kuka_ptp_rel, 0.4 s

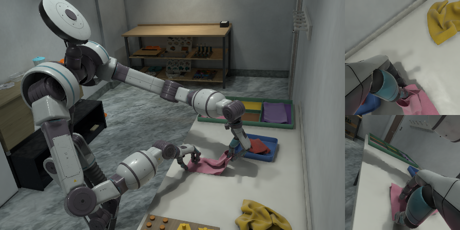R joints 40 34 -52 112 34 -45 8, 585 44 29, 18 21 -96, 62 74 28, 36, tips 23 30 153, 30 86 155, 6 86 155. L joints 76 16 -61 65 51 -88 34, 806 34 97, -47 6 -88, -88 9 47, 0, tips 23 -50 154, 31 -66 156, 6 -61 155. Torso joints 530. Base. Camera 842 -1306 1024, -21 87 -45, 98 20 -7

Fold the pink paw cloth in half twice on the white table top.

R: PTP_REL {A1 0.74, A2 0.27, A3 -0.01, A4 -0.89, A5 1.28, A6 0.52, A7 -0.75}
R: GRIP(38.9)
